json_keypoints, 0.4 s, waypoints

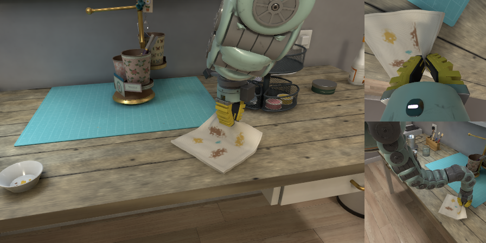R 352 353 61, 6 4 -100, 84 54 7, 1. Camera 101 -239 385, 18 87 -46, 98 -21 -1
{"arm": {"points": [345.1, 348.1, 180.6, 342.8, 347.6, 60.2, 360.6, 359.1, 61.7]}}

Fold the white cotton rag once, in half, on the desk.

{"arm": {"points": [273.0, 308.2, 178.3, 288.3, 318.0, 59.3, 306.2, 328.5, 64.3]}}
